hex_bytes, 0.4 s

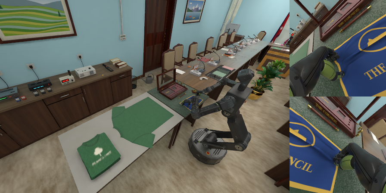R 859 1132 1468, -1 100 1, -66 -1 75, 0, tips 14 41 125, 22 51 126, 5 49 126, -13 47 122, -28 49 109. L 625 1129 1259, 0 100 0, 66 0 -75, 49, tips 15 -15 124, 21 -79 125, 4 -79 125, -13 -80 122, -28 -82 110. Base. Camera 1147, 2 62 79, 100 -4 0

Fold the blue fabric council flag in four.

800800800800800800FFF8008008008008008008008008008008008008008008007FB84883E81B7FE7FE755800800800800800800800800800800800800800800800800800800
